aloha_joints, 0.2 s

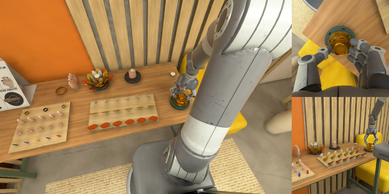R joints 28 17 5 127 -13 42 -80, 442 -167 89, 0 0 -100, 68 73 0, 52, tips 0 -39 176, 30 37 178, 0 37 178, -30 36 178. Torso joints 659. Base. Head -10 56. Camera 10 144 771, 55 -10 -83, -17 -98 0
[0.495, 0.296, 0.088, 2.210, -0.230, 0.737, -1.390, 0.34, 0.000, -0.039, 0.176, 0.030, 0.037, 0.178, 0.000, 0.037, 0.178, -0.030, 0.036, 0.178, 0.659, 0.000, 0.000, 0.000, -0.175, 0.976]

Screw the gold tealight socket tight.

[0.576, 0.300, 0.177, 2.208, -0.273, 0.741, -1.808, 0.34, 0.000, -0.039, 0.176, 0.030, 0.036, 0.177, 0.000, 0.037, 0.178, -0.030, 0.036, 0.178, 0.659, 0.000, 0.000, 0.000, -0.177, 0.976]
